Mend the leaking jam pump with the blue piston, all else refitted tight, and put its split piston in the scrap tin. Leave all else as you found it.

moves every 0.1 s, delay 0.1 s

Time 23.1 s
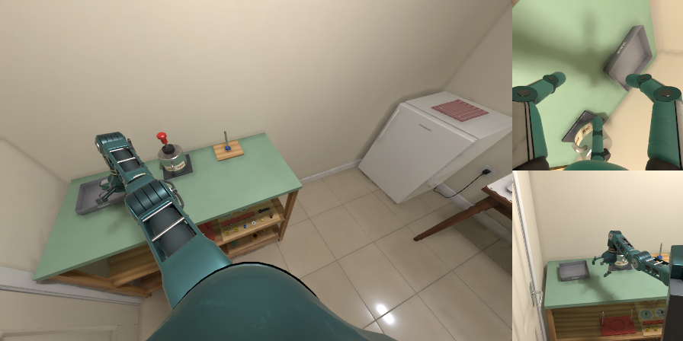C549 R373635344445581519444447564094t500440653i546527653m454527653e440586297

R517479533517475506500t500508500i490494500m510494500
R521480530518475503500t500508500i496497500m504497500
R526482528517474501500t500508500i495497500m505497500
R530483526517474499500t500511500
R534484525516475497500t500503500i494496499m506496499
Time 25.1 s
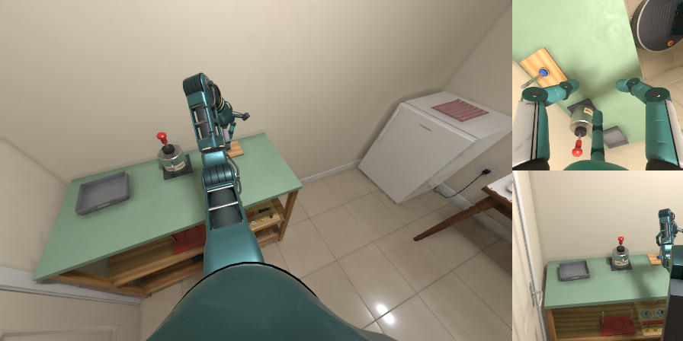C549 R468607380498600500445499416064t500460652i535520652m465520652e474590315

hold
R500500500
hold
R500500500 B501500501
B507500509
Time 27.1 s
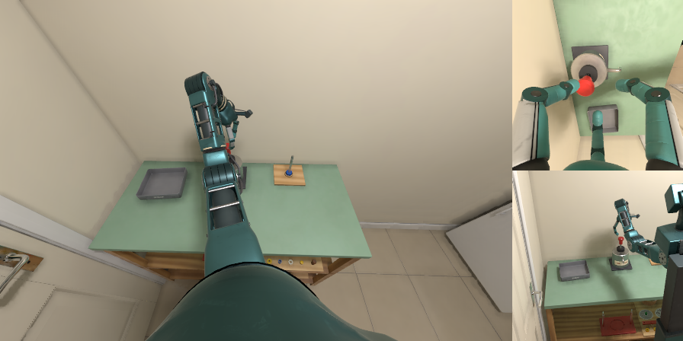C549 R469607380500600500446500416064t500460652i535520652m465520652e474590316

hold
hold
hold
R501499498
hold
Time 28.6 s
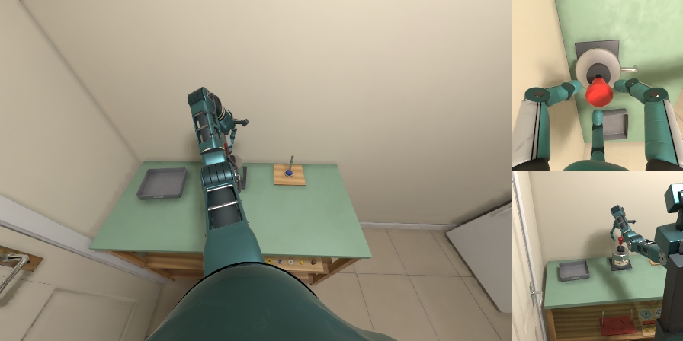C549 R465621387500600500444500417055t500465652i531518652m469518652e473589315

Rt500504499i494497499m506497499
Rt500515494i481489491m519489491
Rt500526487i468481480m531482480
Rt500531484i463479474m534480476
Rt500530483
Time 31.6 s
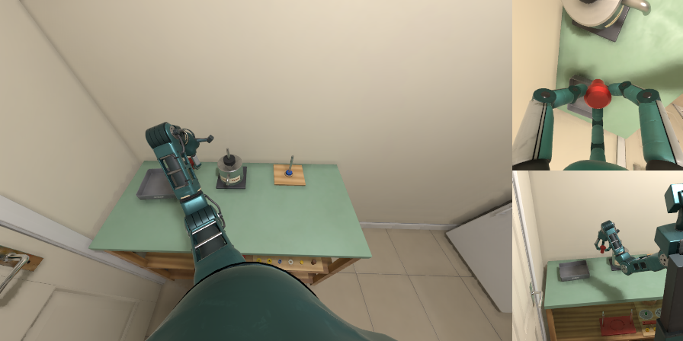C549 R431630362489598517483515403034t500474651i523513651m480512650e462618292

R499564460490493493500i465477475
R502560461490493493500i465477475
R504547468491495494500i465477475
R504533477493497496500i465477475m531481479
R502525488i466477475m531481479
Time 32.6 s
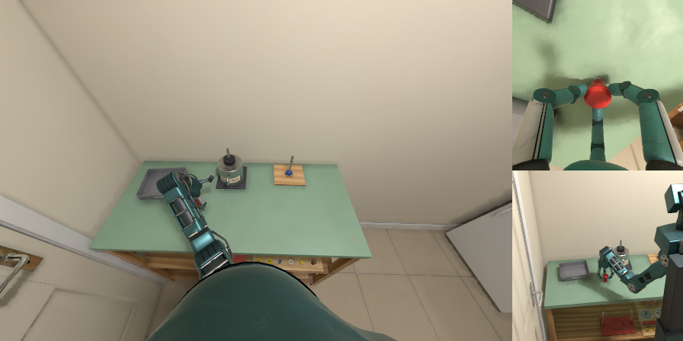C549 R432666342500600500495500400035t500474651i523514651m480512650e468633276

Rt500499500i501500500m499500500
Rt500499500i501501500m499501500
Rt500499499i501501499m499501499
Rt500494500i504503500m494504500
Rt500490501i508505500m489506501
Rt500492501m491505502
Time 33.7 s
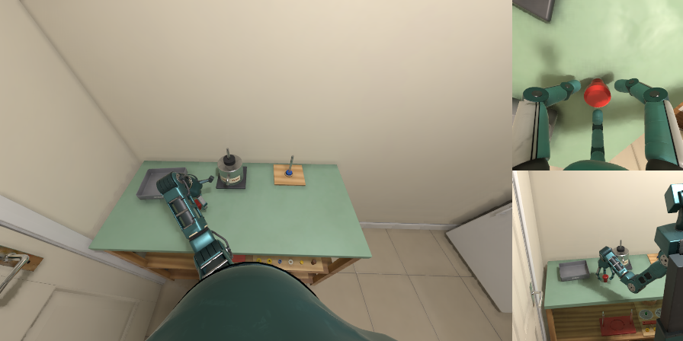C549 R432663342500600500494500400060t500461652i533519653m467519653e467632277

R506458508500505500500
R513456517500510500500
R520457525500515500500
R524458530500519500500
R524459531500520500500
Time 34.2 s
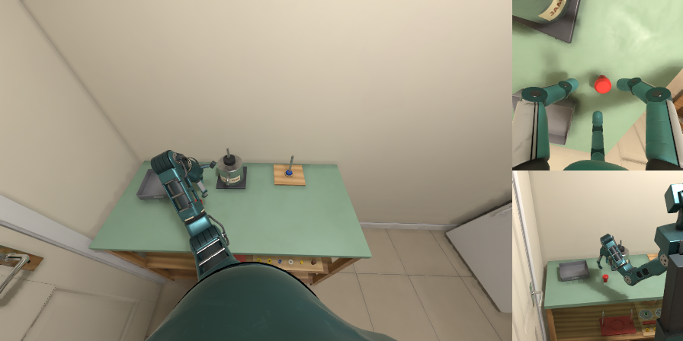C549 R438642350500600500477500403068t500458653i536521653m464521653e464621290

R524460532500520500500
R525460532500519500500
R525460532500519499500
R525462533500520499500
R527472536500523500500
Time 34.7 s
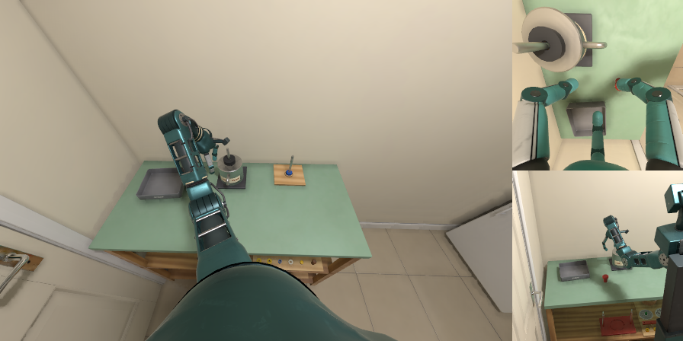C549 R451621367500600500445500417068t500458653i536521653m464521653e465601307

R530485540500525500500
R529503538500523500500
R525518533501521500500
R517534521502517503500
R508542509503515506500
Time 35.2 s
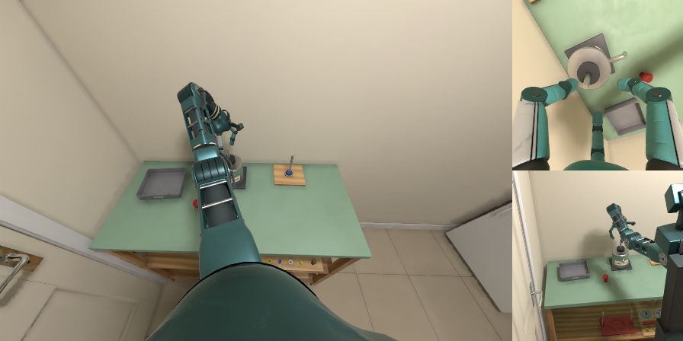C549 R465620385499600499416499446068t500458653i536521653m464521653e471582316

R502545501503517508500
R500540499504520509500
R501530499504520507500
R501519500502519503500t500503500i498499500m502499500
R500509500500512501500t500506500i495497500m504497500
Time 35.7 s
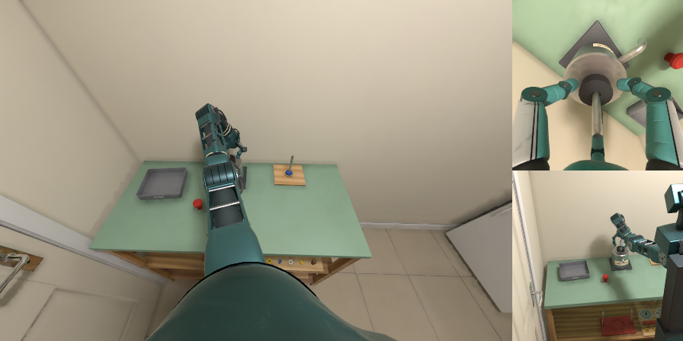C549 R466640386487599508404490475068t500458653i536521653m464521653e474589315

R499502500500505500500
Rt500506500i495497500m505497500
Rt500505500i495497500m505497500
R500500500t500502499i499499500m501499500
Rt500509497i491495497m508495497
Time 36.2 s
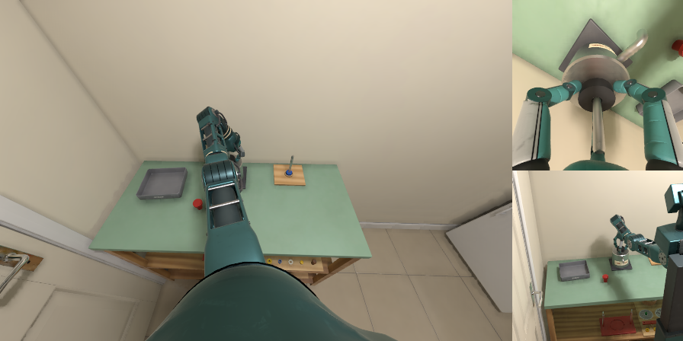C549 R466641386488599508402490483055t500464653i530518653m469518653e474588316

Rt500517494i481489492m519489492
Rt500525490i472484486m528484486
R500499500500498500500t500526489i470483484m529483485
R500499500500478500500i471483485
R500499501500454501500t500525490
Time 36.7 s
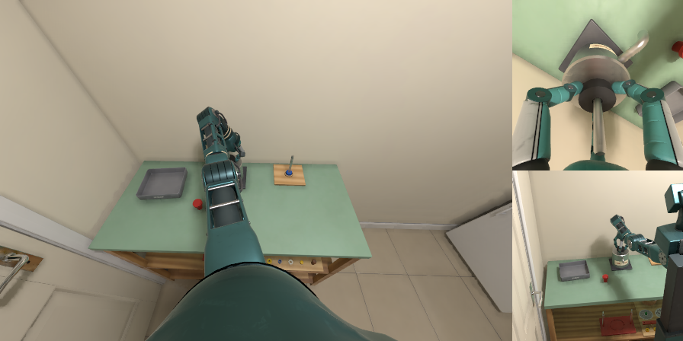C549 R466641386487599506405489472050t500466652i529517652m471517652e475591315

R499498501500441501500m529483485
R499499501501438500500t500521493i475486489m524486489
R499499501501438501500t500508498i490494497m510494497
R499499501501441501500t500499500i500500501m499500500
R499499501501462501500t500499500i501500500
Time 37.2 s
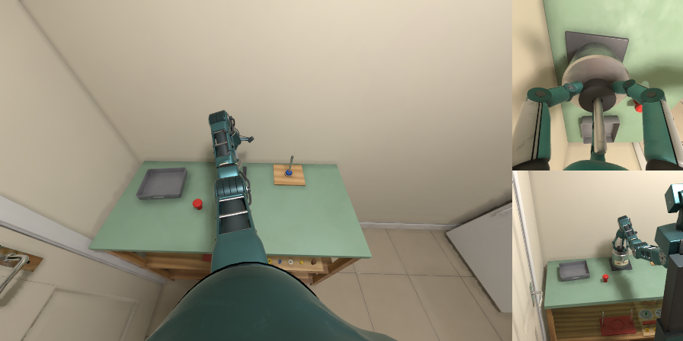C549 R466641387488599491479489403053t500465652i530517652m470517652e482600312

R499499500501487501500t500498500i501501500m499501500
R500500499500519500500t500498500i501500499m498501500
R501501499499544500500t500496500i502501499m497502500
R500501498500558500500
R500500498500561499500t500502500i499499500m501499500
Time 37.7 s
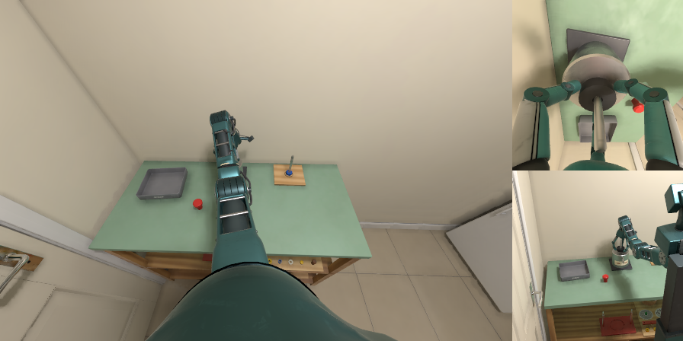C549 R466641387485599497444489418060t500461652i533519652m467519652e480600312

R500499499500562499500t500504500i497498500m504498500
R500499500500559499500t500504500
R500500499500539499500t500499500i497498500m503498500
Rt500505499i494496499m506497499
Rt500519494i477487491m522487491
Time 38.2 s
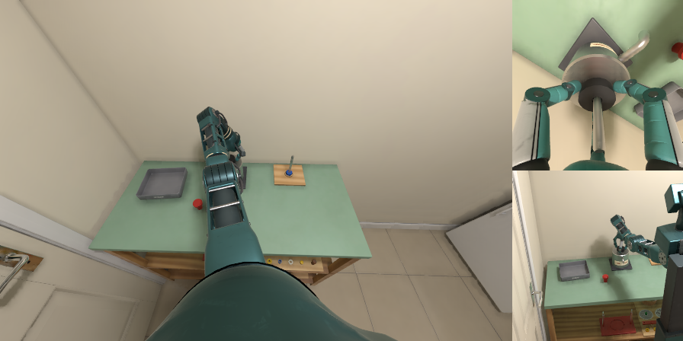C549 R466641387488599509402490482054t500462652i530517652m471517652e474589315

R501499500499497500500t500533486i465480479m536479478
R501499500499478500500t500535484i462478475m539477474
R501499501500456500500t500532486i464479478m536479477
R501499500500443501500t500529487i466480480m533481480
R500499501500439501500t500524491i472484486m527484486
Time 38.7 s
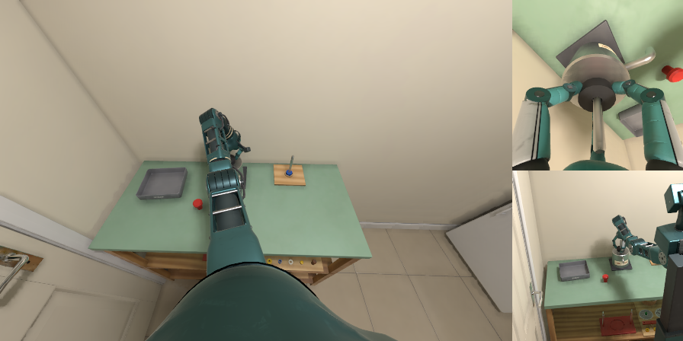C549 R466641387485599500424489436050t500465652i528516652m473516651e477597313

R500499501500439501500t500509497i489493496m511493496
R500499501501441501500t500499500i500500501m500500501
R500499502501461501500t500499500i501500500m499500500
R500499502501487501500t500499500i501500500m499501500
R500500500500520500500t500498500i501500499m499501499
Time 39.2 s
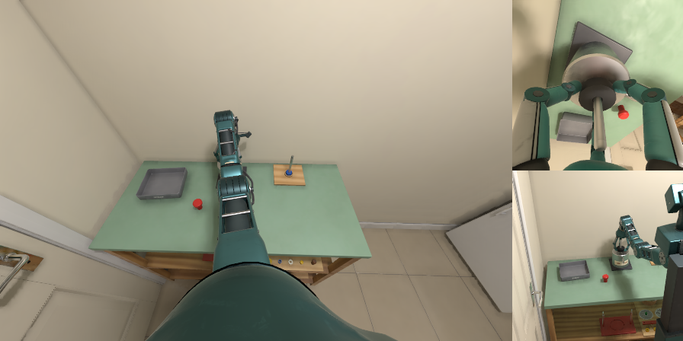C549 R466641387489599490491489401055t500463652i531518653m470517652e483600313

R500501499500545500500t500496500i502501499m497502499
R500501498500558500500t500497500
R500500498500561500500t500501501m501500501
R500500499500562499500t500504501i501501501m503498501
R500500499499559499500
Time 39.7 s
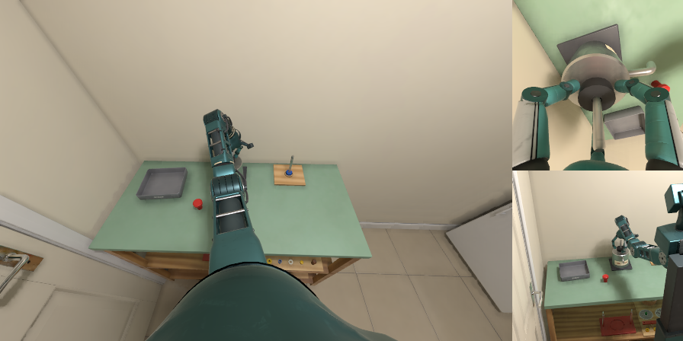C549 R466641387484599504415489449058t500461653i533519652m469518652e477596313

R501500499499539499500t500502499i498499500m502499499
Rt500515495i481489494m517490493
R500500499500502499500t500527489i466480483m532481482
R500499499500497499500t500534484i461478476m540477474
R500499499500478500500
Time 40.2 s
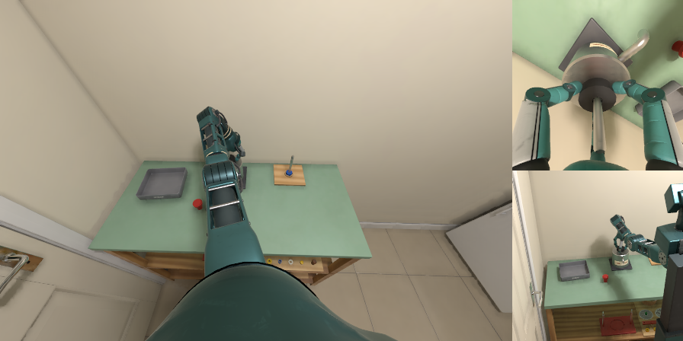C549 R466641386488599508403490480050t500465651i529517651m473516651e474589315

R500499500500456501500t500532486i464479478m537478476
R501498500500443501500t500531486i465480479m536479477
R500498500500439500500t500525490i471483485m530483483
R500498500501438500500t500510497i488493496m512493495
R500498501501441501500t500499500i500500501m500500501
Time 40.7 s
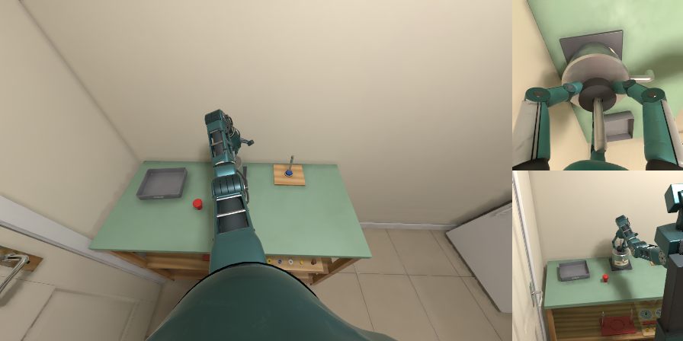C549 R466641386487599494459489410050t500465651i529517651m473516651e480600312

R500498501501461501500t500499500i501500500m499500500
R500499501501487501500t500499500i501501500m499501500
R500500500500519501500t500498500i501500499m499501499
R500500499500544500500t500497500i502501499m498501499
R500500499500557500500t500497500
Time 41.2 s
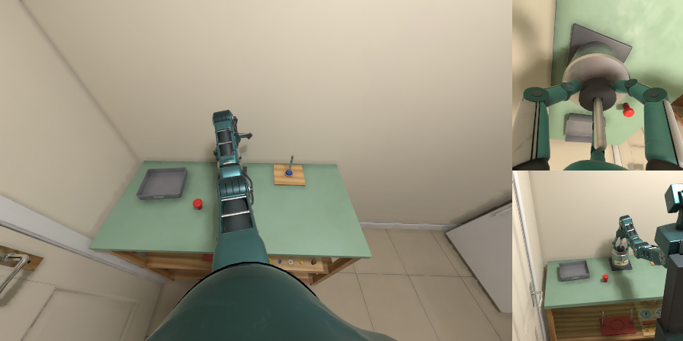C549 R466641387486599493463489408057t500462652i532518652m470517652e481600312

R500500499500561500500t500500501i500500501m500500501
R500500499500562499500t500503501i498499501m502499501
R500500499500559499500
R500499500500539499500t500505500i496498500m502499500
Rt500505499i494497499m506497499
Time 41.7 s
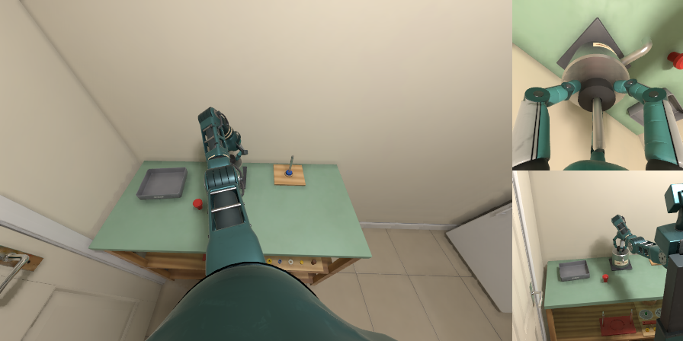C549 R466641387487599508403489480055t500463653i531518652m470517652e475589315

R500499499t500518494i478487491m523487490
R500499499500496500500t500531486i465480479m536479478
R500499500500478500500t500532485i463479477m538478475
R500499500500456500500t500529487i466481480m535480478
R500498500500443500500t500528488i468481482m534480480
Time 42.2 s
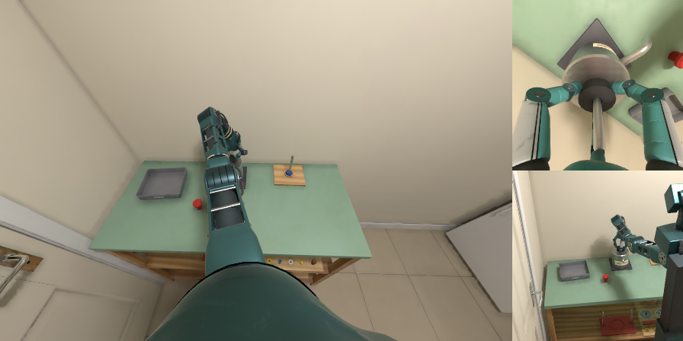C549 R466641386486599504412489453050t500465652i528516651m472516652e476595313

R500499501500439500500t500522492i474485487m528484486
R500499501500439501500t500509497i489494496m511493496
R500499501501442501500t500499500i500500501m500500501
R500499501501461501500t500499500i501500500m499500500
R500499501501487501500t500499500i501501500m499501500
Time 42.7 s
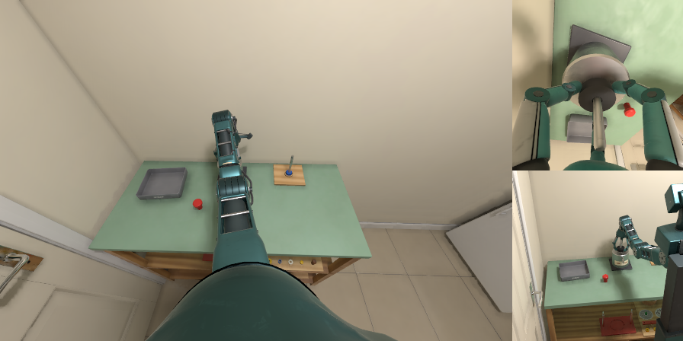C549 R466640387489599491490489401054t500463652i530518652m470517653e482600313

R500500500500519500500t500498500i501500499m499501499
R500500499499545500500t500496500i502501499m497502499
R500500499500558500500t500498500
R500500499500561500500t500501501i500500501m501499501
R500500499500562499500t500504501i497499501
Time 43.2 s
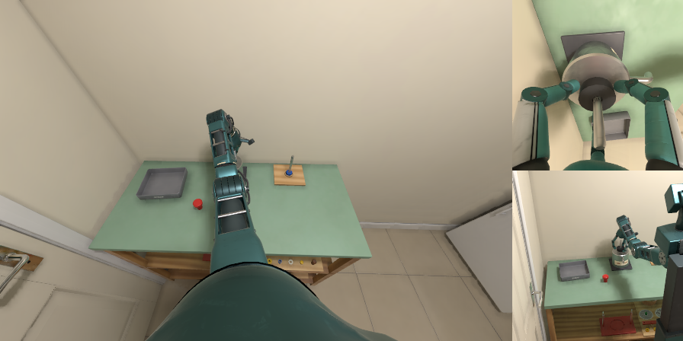C549 R466640387484599500428488432060t500461652i533519652m468519652e478598313

R500500499500559499500m503498501
R501500499500539498500t500501500i496498500m503498500
R500500499499516499500t500509497i490494497m510494496
Rt500521492i475486489m526485488
R501499500500500500500t500532486i464479478m537479477
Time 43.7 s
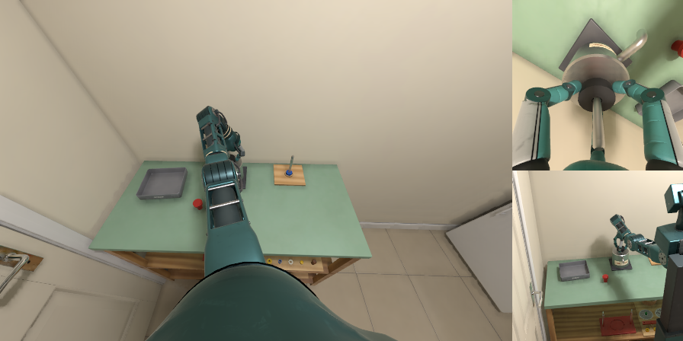C549 R466641387488599508402489482051t500464652i529517652m471517652e474588316

Rt500530487i466481480m536479479
Rt500528488i468481481m534480480
R500499500500498500500t500527489i469482483m533481481
R500499500500478501500t500526489
R500498501500455501500t500526490m532481482
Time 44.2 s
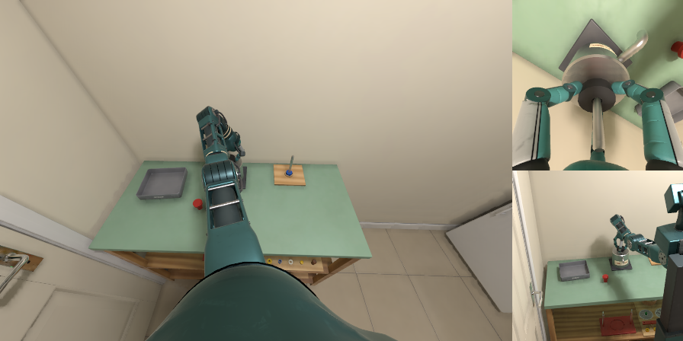C549 R466641386487599506405489471050t500465652i528516652m472516652e475591315

R500498501500442501500i470483483
R500499502501439500500t500521493i475486488m526485487
R500499502501439501500t500508498i490494497m511494497
R500499502501442501500t500499500i500500501m500500501
R500499502501461501500t500499500i501500500m499501500
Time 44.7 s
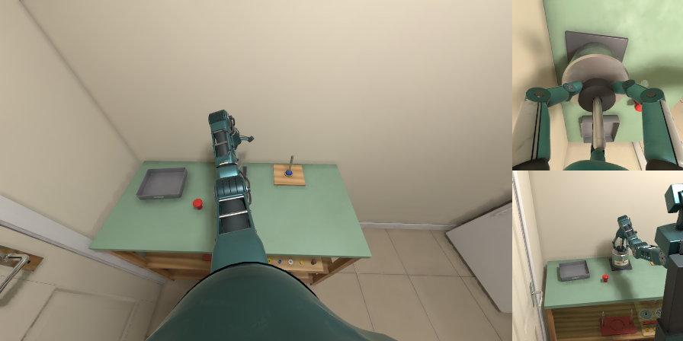C549 R466640387488599491478489403052t500464652i529517652m471517653e482600313

R500499501501487500500t500498499i501500499m499501499
R500500499500519500500t500498500i501500499m499501499
R499501498499545500500t500496500i502501499m498501499
R499501498499558500500t500499501m498501500
R500501499500561500500t500501501i499500501m501499501
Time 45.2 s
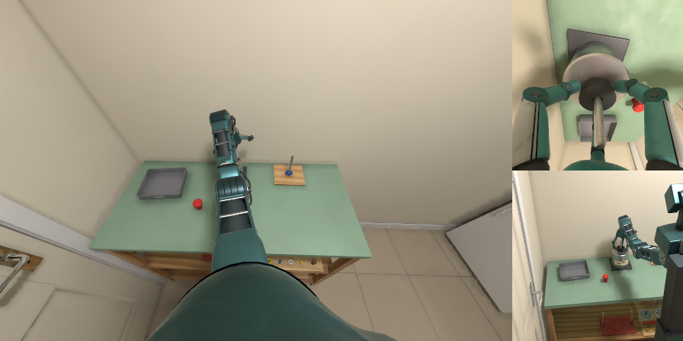C549 R466640387485599497444489418059t500461652i532519652m468519652e479600312

R500500499500562499500t500504501i497498501m503498501
R500501499499559499500t500505500m504498500
R501500499500539499500t500503499i497498499m503498499
R501500498500516499500t500515495i482490493m518490493
Rt500526489i468481483m531482483
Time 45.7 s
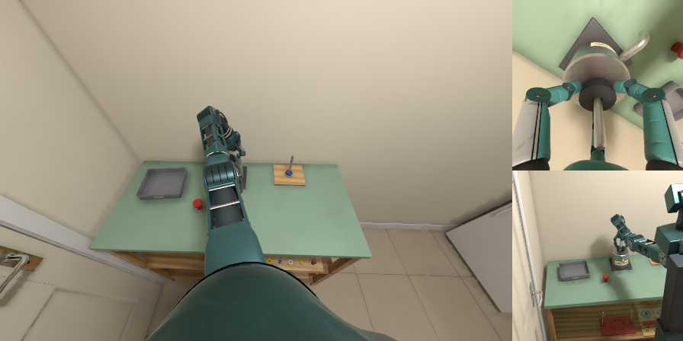C549 R466640387488599509402489482052t500464652i530517652m471517652e474589315

R500499499499496500500t500531486i463479477m537479477
R500499499499477500500t500530487i465480479m534480479
R500498500500456500500t500528488i466480480m533481480
R500498500500443500500i467481481m532482481
R500498500500438501500t500522492i472484487m526485487
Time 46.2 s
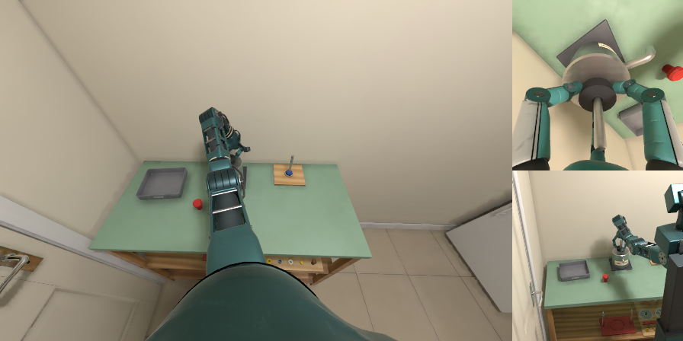C549 R466641387486599500424489436050t500465652i529517652m473516651e477597313

R500498500501438501500t500509497i489494496m511494496
R500498501501440501500t500499500i500500501m500500501
R500498501501460501500t500499500i501500500m499501500
R501499501501487501500t500499500i501501500m499501500
R501500500501519500500t500498500i501501499m499501499
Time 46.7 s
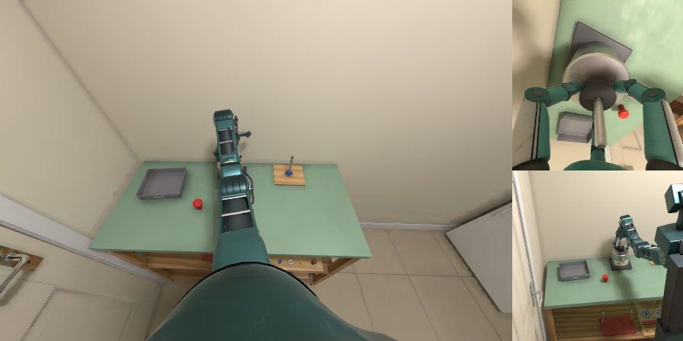C549 R466640387489599490491489401055t500463652i532518653m471517652e483600313

R501500499500544500500t500496500i502501499m497501499
R499500499500558500500
R499500499500561500500t500501501i499499501m501500501
R500500499500561499500t500504501i497498501m502499501
R500500499500558499500m503498501
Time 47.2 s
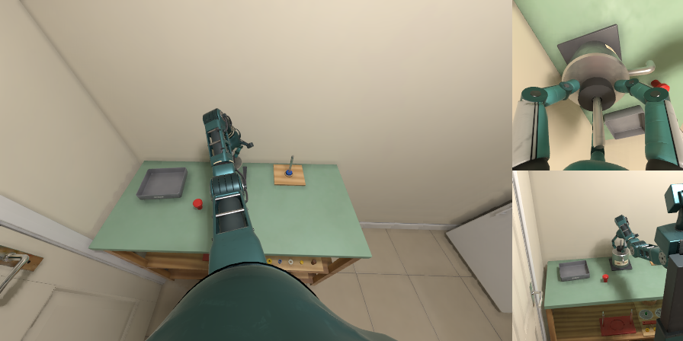C549 R466640387485599504414489450057t500462653i532518653m469518652e476596313

R500499500500539499500t500505500i496498500
Rt500506498i494496498m506496498
Rt500519493i477487490m522487490
R500500499500496500500t500530488i465480480m535480480
R500499500500478500500t500529488i465480480m535480480
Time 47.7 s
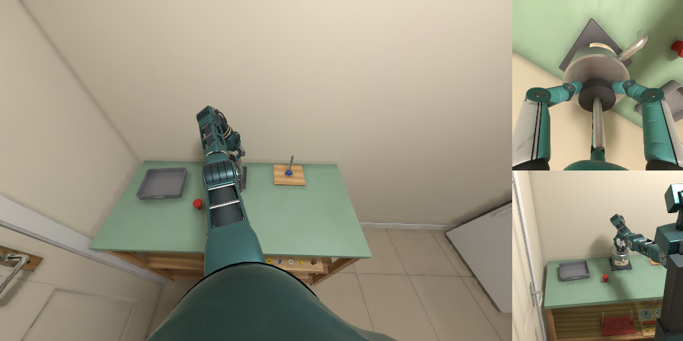C549 R466640387488599508402490481051t500465652i529517652m471516652e474588315

R500499501500456500500t500527489i468481482m533481481
R500499501500443501500t500526490i469482484m531482483
R500498501500439501500t500521492i475486488m525486488
R500499501500439501500t500508498i490494497m510494497
R499499502501442500500t500499500i500500501m500500501
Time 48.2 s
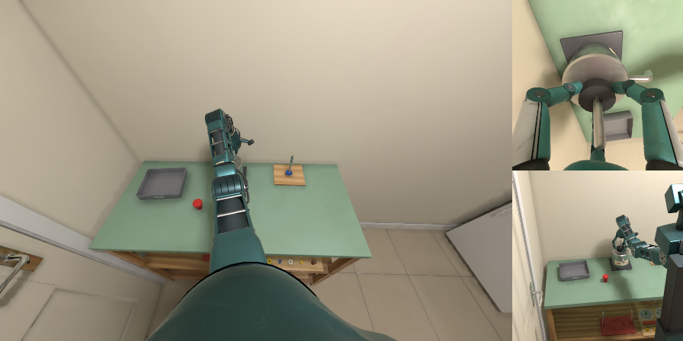C549 R466640386486599494459489409051t500465652i529517652m472516652e480600312

R500499501501462501500t500499500i501500500m499500500
R500499501501487501500t500498500i501500499m499501499
R500500500500519500500t500498500i500500499m498501499
R500500499499544500500t500496500i503502499m496502499
R500500498500558500500t500497500i504503500m495503500
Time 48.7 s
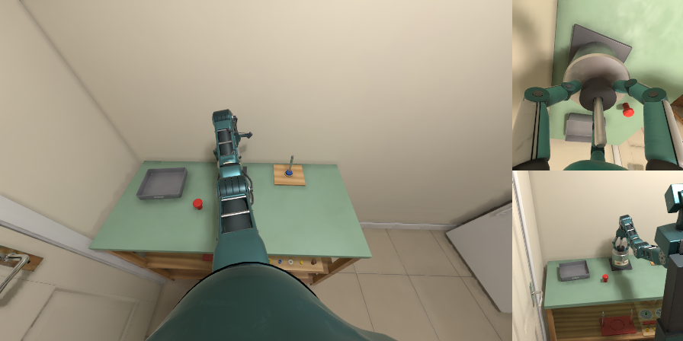C549 R466640387486599494463489408058t500461652i532519652m469518652e481600312

R500500498500562500500t500502500i501501500m501499500
R500501499500562499500t500504500i501500500
R500501499499559499500t500504500
R501500499500539499500t500499500m503498500
R501499499500516499500t500503499i496498499m503498499
